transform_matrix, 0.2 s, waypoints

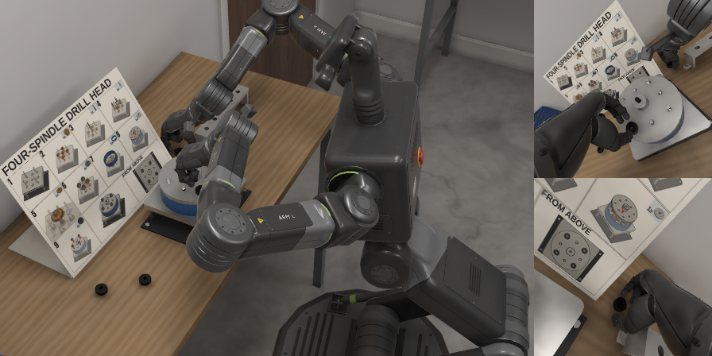R 544 -114 17, 0 1 -100, 99 -17 0, 24, tips 15 20 124, 15 74 126, 7 43 74, -10 40 66, -22 39 59. L 409 120 150, 0 0 -100, -98 19 0, 20, tips 15 -29 124, 24 -64 126, 7 -64 125, -10 -40 66, -22 -39 59. Camera -45 1357 1391, 17 -71 -68, -97 -23 0
right matrix: 0.170 0.985 0.002 0.544 0.985 -0.170 0.005 -0.114 0.005 0.001 -1.000 0.017; gripper: 0.024; thumb: 0.015 0.020 0.124; index: 0.015 0.074 0.126; middle: 0.007 0.043 0.074; ring: -0.010 0.040 0.066; little: -0.022 0.039 0.059
left matrix: -0.187 -0.982 0.000 0.409 -0.982 0.187 0.003 0.120 -0.003 0.001 -1.000 0.150; gripper: 0.020; thumb: 0.015 -0.029 0.124; index: 0.024 -0.064 0.126; middle: 0.007 -0.064 0.125; ring: -0.010 -0.040 0.066; little: -0.022 -0.039 0.059

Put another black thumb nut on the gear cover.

right matrix: 0.170 0.985 0.002 0.544 0.985 -0.170 0.005 -0.114 0.006 0.001 -1.000 0.016; gripper: 0.023; thumb: 0.015 0.021 0.124; index: 0.015 0.073 0.126; ring: -0.010 0.041 0.065
left matrix: -0.187 -0.982 -0.001 0.409 -0.982 0.187 0.003 0.120 -0.003 0.002 -1.000 0.150; thumb: 0.015 -0.029 0.125; index: 0.024 -0.065 0.126; little: -0.021 -0.039 0.060
